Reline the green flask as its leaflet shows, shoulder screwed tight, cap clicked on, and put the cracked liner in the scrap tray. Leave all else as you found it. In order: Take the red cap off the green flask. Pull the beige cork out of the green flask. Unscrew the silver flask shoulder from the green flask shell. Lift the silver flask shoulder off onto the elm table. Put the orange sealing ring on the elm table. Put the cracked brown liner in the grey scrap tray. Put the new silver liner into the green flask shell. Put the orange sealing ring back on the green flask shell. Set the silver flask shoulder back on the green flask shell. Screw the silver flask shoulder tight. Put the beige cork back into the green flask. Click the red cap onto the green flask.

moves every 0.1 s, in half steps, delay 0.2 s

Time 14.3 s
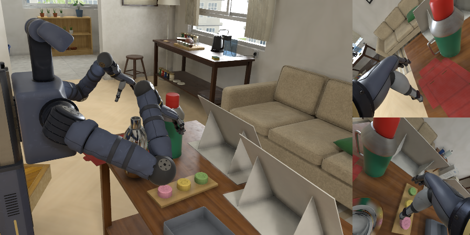C522 R493634535500600500588500548096t515488623i521606624m504606625r487607622l472604602e491632459 L443628617500600500412500452096t515512623i521394624m504394625r487393622l472396602e375632644

hold
R500496500 L500496500
R500488500e500490500 L500490500e500490500
R500478500e500478500 L500480500e498478499
R500470500e498468499 L500468500e498468499
R498460499e500460500 L498460499e500460500
R498452499e503454503 L498452499e504454501
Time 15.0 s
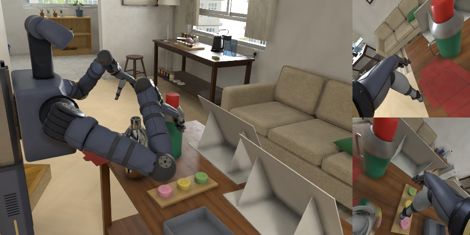C522 R493632535500600500588500548096t515488623i521606624m504606625r487607622l472604602e491629460 L443625617500600500412500452096t515512623i521394624m504394625r487393622l472396602e375630644

R500450500e503454505 L500450500e507454501
R500456500e500458503 L500454500e506458500
R500460500e500460500 L500460500e500460500
R500460500e500460500 L500460500e500460500
R500458500e500460500 L500458500e500460500
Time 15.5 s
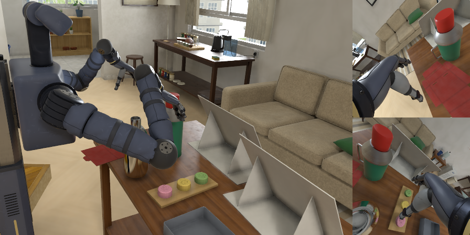C522 R493618535500600500588500548096t515488623i521606624m504606625r487607622l472604602e491618460 L443612617500600500412500452096t515512623i521394624m504394625r487393622l472396602e376618644

R500456500e500458500 L500458500e500458500
R500460500e500460500 L500460500e497460500
R498460499e500460500 L498460499e500460500
R498462499e500462500 L498462499e500460500
R500464500e500462500 L500462500e500462500
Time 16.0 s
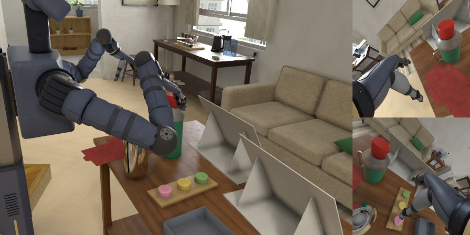C522 R493607535500600500588500548096t515488623i521606624m504606625r487607622l472604602e491606460 L443600617500600500412500452096t515512623i521394624m504394625r487393622l472396602e376607644

R500464500e498462499 L500464500e498464499
R500458500e500458500 L500460500e500460500
R500460500e500460500 L500460500e500460500
R500460500e500462500 L500460500e500460500
R500460500e500460500 L500460500e500460500
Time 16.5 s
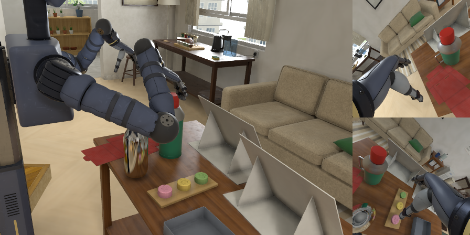C522 R493596535500600500588500548096t515488623i521606624m504606625r487607622l472604602e491596460 L443590617500600500412500452096t515512623i521394624m504394625r487393622l472396602e376596644

R500460500e500460500 L500460500e500460500
R500462500e498462499 L500462500e500460500
R500462500e498462499 L500462500e498460499
R498466499e498462496 L498464499e496462499
R498474499e497468495 L498472499e493468499
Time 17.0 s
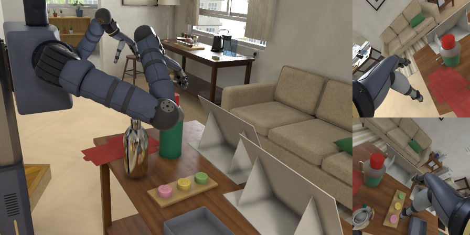C522 R493585535500600500588500548096t515488623i521606624m504606625r487607622l472604602e491585460 L443579617500600500412500452096t515512623i521394624m504394625r487393622l472396602e376586644

R500484500e498480496 L500484500e494480500
hold
hold
hold
hold
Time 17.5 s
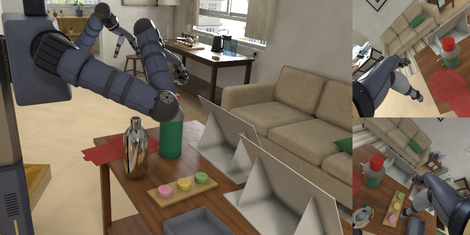C522 R493581535500600500588500548096t515488623i521606624m504606625r487607622l472604602e491578459 L443574617500600500412500452096t515512623i521394624m504394625r487393622l472396602e375579644

hold
B500500498
B499500487
B496500470
R501498496 L503498497 B494500454
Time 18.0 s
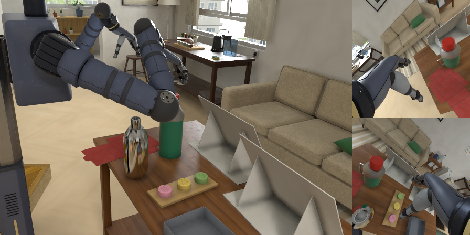C522 R493581534500600500588500548096t515488623i521606624m504606625r487607622l472604602e491578459 L443574617500600500412500452096t515512623i521394624m504394625r487393622l472396602e375579644

R499498492 B494500442
L501498493 B493500437
B493500438
B494500446
B495500459
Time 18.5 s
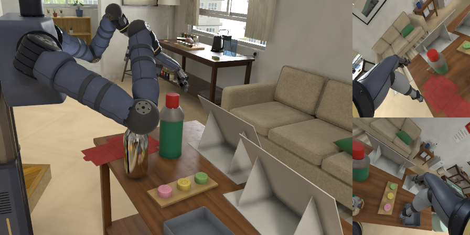C522 R492581508500600500595500530096t515488623i521606624m504606625r487607622l472604602e477578438 L460574599500600500404500470096t515512623i521394624m504394625r487393622l472396602e396579640

B497500477
L497500503
R500500506 L498500506
hold
hold
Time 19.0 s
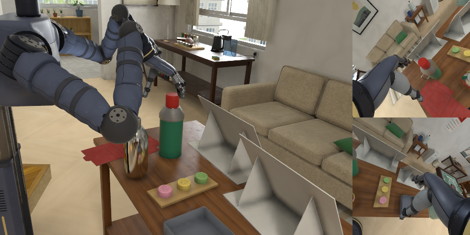C522 R489581495500600500598500520096t515488623i521606624m504606625r487607622l472604602e465578424 L467574588500600500402500481096t515512623i521394624m504394625r487393622l472396602e410579635

hold
hold
hold
hold
hold
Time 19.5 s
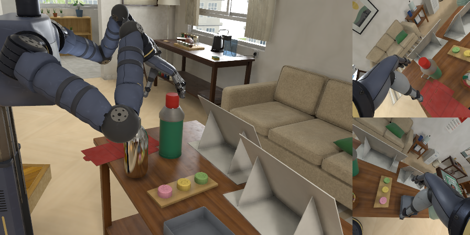C522 R490581496500600500598500520096t515488623i521606624m504606625r487607622l472604602e466578425 L466574589500600500402500480096t515512623i521394624m504394625r487393622l472396602e410579635

Lr500501500
Li501500500m501500500r500518501l500505503
Li502500500r500547490l503533506
Li502500500m502500500r502562461l507560489
Lr503543450l507557460
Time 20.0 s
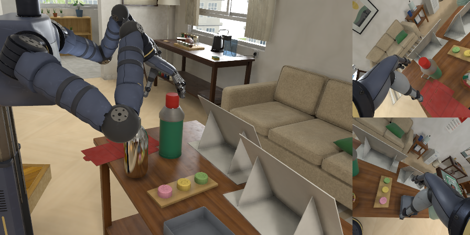C522 R490581496500600500598500520096t515488623i521606624m504606625r487607622l472604602e466578425 L466574589500600500402500480096t515512623i522395624m505394625r487405623l472399604e410579635

Lr502517459l502528455
Lr501502481l501504470
Ll501499492
Lr500500497l501500496
L511498499l500500498e500488506
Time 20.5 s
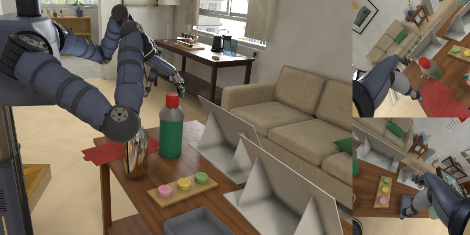C522 R490581496500600500598500520096t515488623i521606624m504606625r487607622l472604602e466578425 L466574589500600500402500480096t515512623i523394624m506394625r490460569l478461564e410579635

L526498501500502500500t500497501i500504501m500503500e502476510
L548514502500504500500t500496501i500505501m500502500l500500499e497470513
L570534502500506500500t500485504i500510503m500508501r500500498l500500498e497472513
L581550501500508500500t500495501i501506500m500505500r500500501l501500500e504492501
L581562501498508499500t500497500i501503500m500504500r500500501e510516488
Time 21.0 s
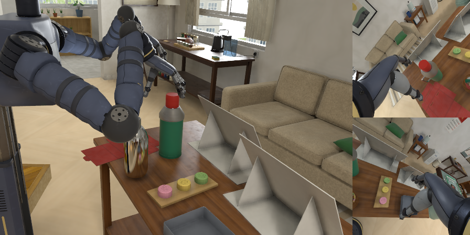C522 R490580496500600500598500520096t515488623i521606624m504606625r487607622l472604602e466578425 L474576589499600500402500483096t515509624i523399625m506396625r490460566l478461560e410575637

L574570500500508497500m500504500r500500501l500500501
L565576501500508497500i500500499
L552578500500508497500m500503500
L537576500500506497500t500500499
L520558501500504500500t500491501i499505501m500506500r500500499l501500499
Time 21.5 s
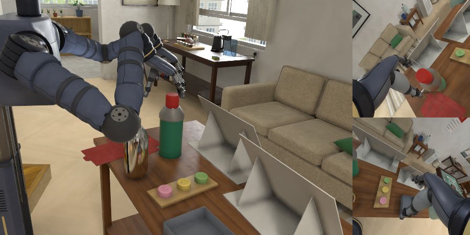C522 R490581496500600500598500520096t515488623i521606624m504606625r487607622l472604602e466578425 L494594590500600500400500490083t515503625i524404626m506404626r490460566l478461560e412578634

L510536501t500499500i499500500m500500499r499500500
L503518500i500499500m500499500r499500500
Lr500500501
hold
hold
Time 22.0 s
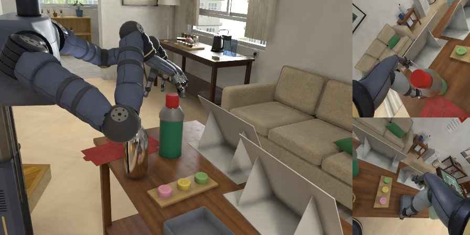C522 R490581496500600500598500520096t515488623i521606624m504606625r487607622l472604602e466578425 L498605590499600500400499493080t515501625i523405625m506405625r489460566l479461559e412583632

L500510497
L501522493
L501536493
L500544494t500498500i500504500m500504500
L500538497t500490500i500512500m500512500
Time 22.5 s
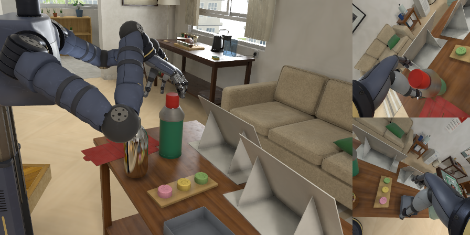C522 R490581496500600500598500520096t515488623i521606624m504606625r487607622l472604602e466578425 L498608589500600500400500493082t515502625i524405625m506405626r490460567l479461559e411584632

L500526500
L500512500t500491500i500511500m500512500
L500504500501502498500t500491500i500505500m500505500
L500500500t500503500i500505500m500505500
L499500502500500500500t500499500i500502500m500503499r500500499
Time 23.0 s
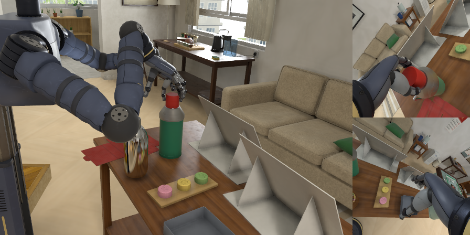C522 R490581496500600500598500520096t515488623i521606624m504606625r487607622l472604602e466578425 L498616589500600500400500493058t515492625i524419626m506419626r490460567l479461559e409587631

Lt500487499i499507499m500508498r500500497l500500499
Lt501474497i499511499m500512497l500500497
Lt501471496i499513498m500513497r500500497
L500496500t501470495i499515498m500516496r500500497l501499497
L500482500i499516497m500517496r500500497
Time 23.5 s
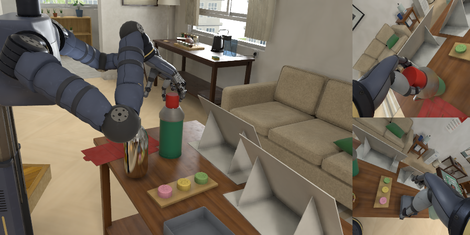C522 R490581496500600500598500520096t515488623i521606624m504606625r487607622l472604602e466578425 L498616589500600500400500493055t516491625i524421625m506420625r490460564l479461557e409587631

L498462499r500500497l501499498
L498440499r500500497l500500498
L498430499
L500440497t501470494i498513498r500499497l500500498
L501462498
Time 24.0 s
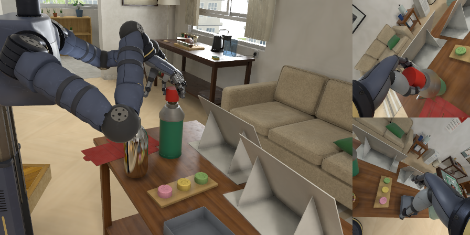C522 R490581496500600500598500520096t515488623i521606624m504606625r487607622l472604602e466578425 L498607589500600500400500493053t515491625i525423625m506421625r490460559l479460554e411585631

L502482501
Lt502470495r500499499l500499499
hold
hold
L508486491498498499500r499499499l500499499
L520474477498496499500
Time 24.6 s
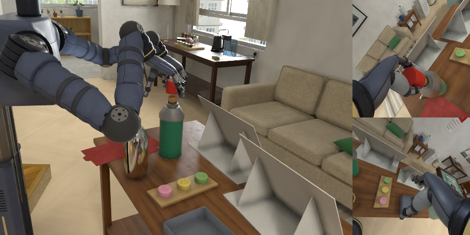C522 R490581496500600500598500520096t515488623i521606624m504606625r487607622l472604602e466578425 L498599589500600500400500493053t515490624i524423625m506421625r490459557l478459551e414582632

L538478453500494500500
L552492431502492501500e570494447
L557522425502492501500e564504441
L552550431501492498500e547518443
L544574443501492498500e527530447
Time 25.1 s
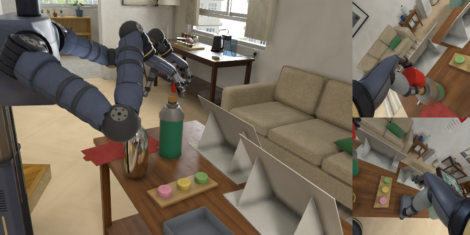C522 R490581496500600500598500520096t515488623i521606624m504606625r487607622l472604602e466578425 L506596579500600500401500489053t515490624i524423625m506421625r490458556l478458551e425580624

L535586453498492499500e515536452
L526596464498490499500e506540460
L522602471501490498500e500540463
L518604479501492498500e495540466
L513606482498492499500e491540468
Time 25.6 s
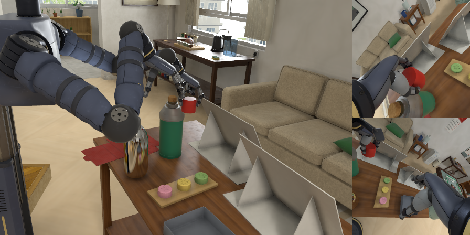C522 R490581496500600500598500520096t515488623i521606624m504606625r487607622l472604602e466578425 L517615564500600500402500481053t516490624i524423625m506421625r490458556l478458551e433588610

L507608485498490499500e489538467
L505608488501490498500e487536465
L504610493501492498500e487536465
L502610494498492499500e489534464
L503606497498490499500e491528461
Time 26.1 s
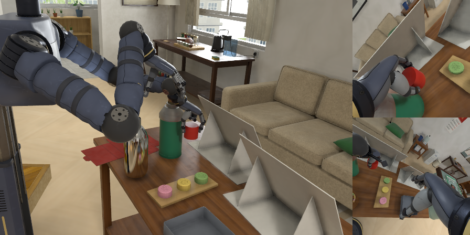C522 R490581496500600500598500520096t515488623i521606624m504606625r487607622l472604602e466578425 L521644560500600500404500473053t516490624i524423625m506421625r490458556l478458551e431598600

L501600498500492500500e496524459
L500584500501494498500e497518463
L499568502t502477497i498510498m500512497r500499500
L499546502t500492500i499503500m500504500
L497528500t500501500i500499500m500499500r500501500
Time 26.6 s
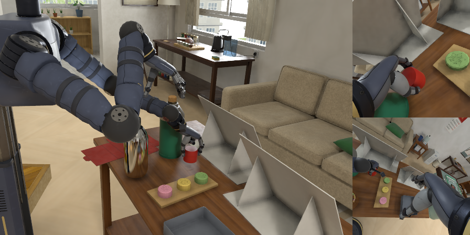C522 R490581496500600500598500520096t515488623i521606624m504606625r487607622l472604602e466578425 L522671558500600500406500466053t516490624i524423625m506421625r490458556l478458551e430605589

Lt500502500i500498500m500498500r500501500
L499504502t500503500i500497500m500497500
Lt500503500i500496500m500496500
L500500500t500509500i500487500m500488500r500501502l500502504
Li500486500m500487500r500501506l500501503
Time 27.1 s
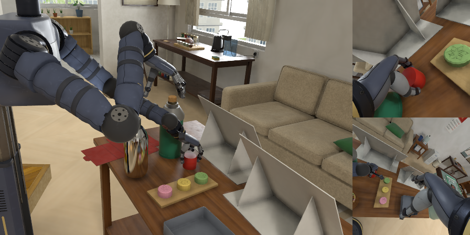C522 R490581496500600500598500520096t515488623i521606624m504606625r487607622l472604602e466578425 L522678559501600500406501465059t516494625i524420625m506418626r490458556l478458551e430606586

Lt499505500l501502505
L500498500
L500482500r500500502l500500502
L500464500r500500502l500500502
L499436502499498502500r500500502
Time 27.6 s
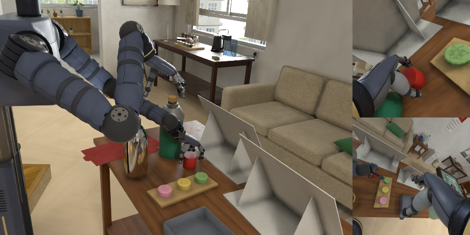C522 R490581496500600500598500520096t515488623i521606624m504606625r487607622l472604602e466578425 L522678559501600500406501465082t515502625i524405625m506405626r490459562l479461556e430606586

L499412502t500498500i499502500m500503500r500500503l501501503
L495398506t500497500m500501499e505478544
L491394511t500489501i499506501m500505500r500500499l501500500e505474546
L485392521t500496500i500505500m500505500r500500501l500500501e501472548
L481392528t500495500i500508500m500508500e498470548
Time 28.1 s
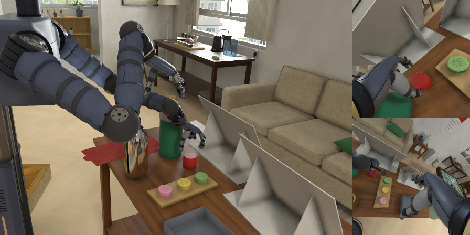C522 R490581496500600500598500520096t515488623i521606624m504606625r487607622l472604602e466578425 L522662559500600500406500465080t515501625i524406625m506406626r490460565l479461559e430603594

L476396534t500494499i501503500m500505500l500500501e495472549
L472400536t500498500i500504500m500505500e495470549
L466404542t500498500i500503500m500504500
L462406547t500497500i500502500m500502500
L457414553t501487499i500505500m500505499r500500498l500499498
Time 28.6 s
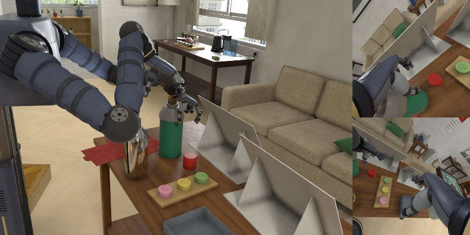C522 R490581496500600500598500520096t515488623i521606624m504606625r487607622l472604602e466578425 L516631567501600500406501465061t515491625i524415626m506414625r490460566l479461560e429595607

L455422559t500501500i500500499m500501500r500501500l501500500
L452436565t500502500i500500499r500500501
L452452565i500498500r500500501l500500501
L461476551
L477496530500498500500
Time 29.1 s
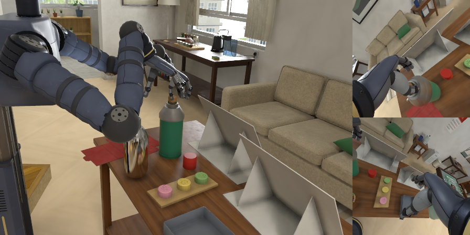C522 R490581496500600500598500520096t515488623i521606624m504606625r487607622l472604602e466578425 L504609581501600500406501465055t515488625i524418625m506418625r490460566l479461559e422588622

L490504512
hold
hold
hold
L501518498e497498503
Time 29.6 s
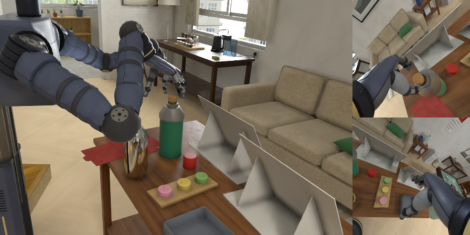C522 R490581496500600500598500520096t515488623i521606624m504606625r487607622l472604602e466578425 L498606589501600500407501464056t515489625i524417625m506418625r490460566l478461560e415587628

L501536496t500496500i500504500m500504500e494506500
L500538500t500488500i500512500m500512500e491512498
L500532500t500488500i500512500m500512500
L499520502t500489500i500512500m500512500
Lt500491500i500505500m500505500
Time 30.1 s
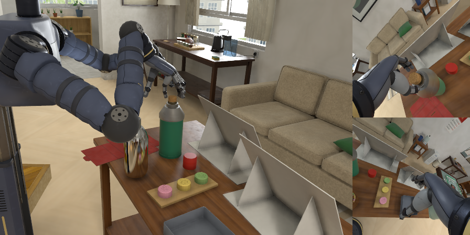C522 R490581496500600500598500520096t515488623i521606624m504606625r487607622l472604602e466578425 L498612588500600500407500464047t515484625i524422625m506423625r490460566l478461560e414588628

Lt500502500m500500499
Lt500494498i500502499m500503498r500500499l500500499
Lt501488497i499505499m500507498r500500497l500500497
Lt501482495i499507498m500509497l501500497
L500496500t501484496r500500497
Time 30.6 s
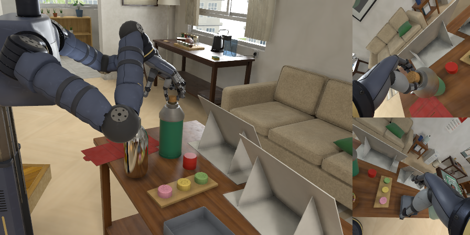C522 R490581496500600500598500520096t515488623i521606624m504606625r487607622l472604602e466578425 L498615589500600500407500464033t515479625i524431626m506430625r490460566l478461560e413589628

L500482500t501483496i499508498m500509497r500500497l501499498
L500464500t501484496l501499498
L500446500502504501500r500500497l500500498
L498442509502508501500r500500497l500500498
L490466536500516500500
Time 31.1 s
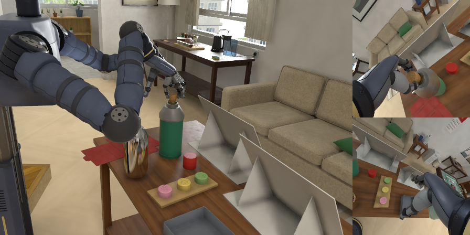C522 R490581496500600500598500520096t515488623i521606624m504606625r487607622l472604602e466578425 L498611589501600500407501464031t515477624i524432625m506431625r490460562l479460555e414588628

L479498564499522502500r500499497l500499498
L473530580499528502500
L472550584498534499500
L473562580498534499500r500499499l500499499
L477568575500534500500
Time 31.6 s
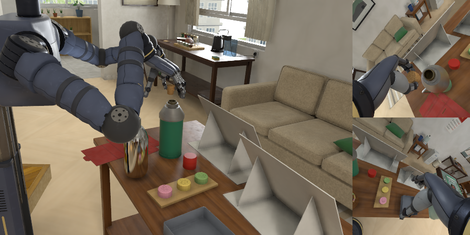C522 R490581496500600500598500520096t515488623i521606624m504606625r487607622l472604602e466578425 L495606600499600500402499480031t516477624i524432625m506431625r490459557l479459552e405583636

L478576571500534500500
L478580568500534500500r499499499l500500499
L479584564501534498500
L482588558501534498500
L484594549500534500500
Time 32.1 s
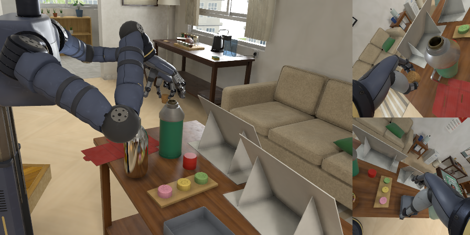C522 R490581496500600500598500520096t515488623i521606624m504606625r487607622l472604602e466578425 L488625621499600500401499513031t516477624i524432625m506431625r490458556l478458551e387580643

L486598541500534500500
L488602532500534500500
L489602528501536498500
L494600519501536498500
L498594511501532498500
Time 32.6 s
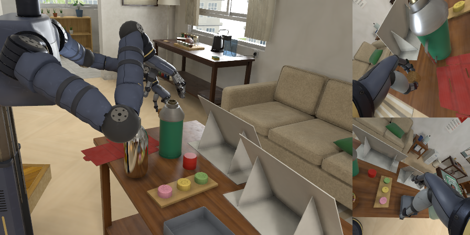C522 R490581496500600500598500520096t515488623i521606624m504606625r487607622l472604602e466578425 L484651634499600500410500543031t516477624i524432625m506431625r490458556l478458551e387587640

L499578504501522498500
L499562502502514501500t500488498i499506499m500507499r500499500
L500542500t500496500i500502500m500502500r500499500
L500526500t500501500i500499500m500499500r500501500
Lt500502500i500498500m500498500r500501500
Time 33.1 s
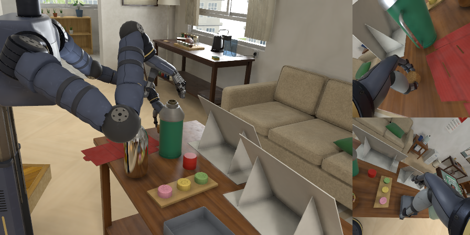C522 R490581496500600500598500520096t515488623i521606624m504606625r487607622l472604602e466578425 L483675637500600499423500564031t515477624i524431625m506431625r490458556l478458551e399597629

Lt500503499i500496499m500497499
L500500500t500504500i500496500m500496500
Lt500509500i500489500m500489500r500500503l501501504
Lr500501503l500501503
Lr500501507l501502505
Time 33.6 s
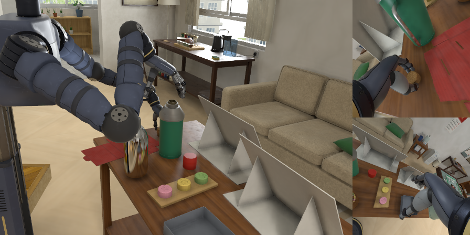C522 R490581496500600500598500520096t515488623i521606624m504606625r487607622l472604602e466578425 L483678637500600500423500564038t515481624i524428625m506427625r490458556l478458551e401599627

Lr500501505l500501503
Ll500500503
L499488502r500500502l500500503
L499472502r500500502l501500502
L499446502501510498500r500500502e485474527
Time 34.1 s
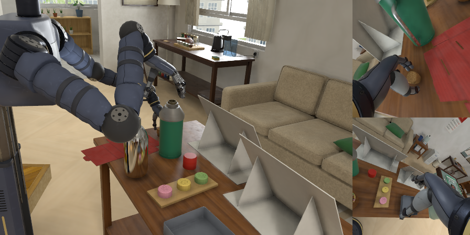C522 R490581496500600500598500520096t515488623i521606624m504606625r487607622l472604602e466578425 L483678637500600500423500564056t515489624i524418625m506418626r490459563l478460556e401599627

L498422499500524500500t500501500i500498500m500499500l501500501e495462530
L501406498500536500500t500502500
L504402493500546500500t500501500
L505398491499550502500t500503500i500497500m500497500
L505396488499550502500t500501500i500499500m500498500
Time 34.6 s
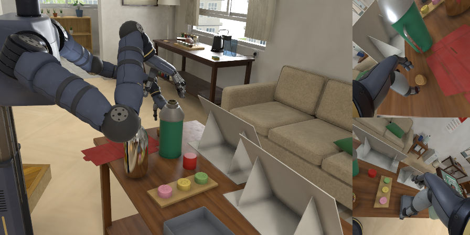C522 R489581496500600500598500520096t515488623i521606624m504606625r487607622l472604602e466578425 L483662637500600501435500576057t515489624i524417625m506417626r490459566l479460559e399591633

L506396481499548502500t500505500i500495500m500495500
L508398472499548502500t500502500i500499500m500499500
L511402462499550502500t500506500i500494500m500495500
L512406452499550502500m500496500
L514410444500550500500e550462488
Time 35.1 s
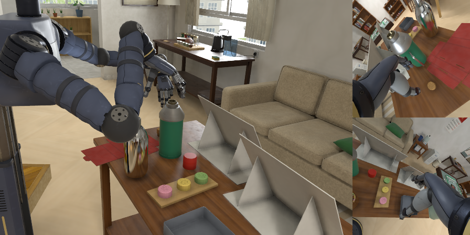C522 R490581496500600500598500520096t515488623i521606624m504606625r487607622l472604602e466578425 L485634632501600501475500597066t515493624i524413625m506413626r490459566l479460559e407581635

L518418436500550500500
L522430429499550502500
L525446419499548502500e563460467
L529464411499548502500e563452464
L528484406500548500500e562460456
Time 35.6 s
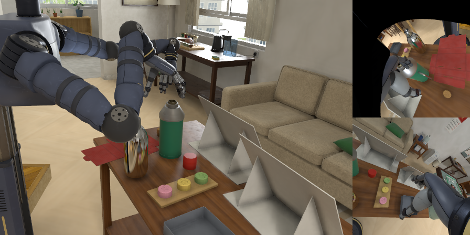C522 R490581496500600500598500520096t515488623i521606624m504606625r487607622l472604602e466578425 L489611617501600500522500598074t515497624i524409625m506409626r490459566l479460559e422573630

L529504409500546500500e561472444
L528518418500542500500e556482438
L521526442500532500500e544496446
L510526467500522500500
L503518487500512500500
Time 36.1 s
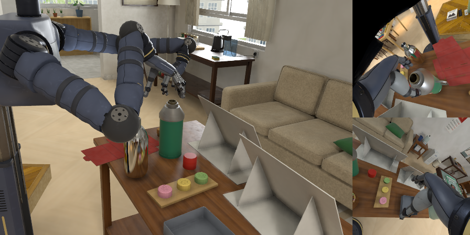C522 R490581496500600500598500520096t515488623i521606624m504606625r487607622l472604602e466578425 L497608593500600500561500579074t515498624i524409625m506409626r490459566l479460559e438563617

hold
hold
hold
L500508500
L500520503
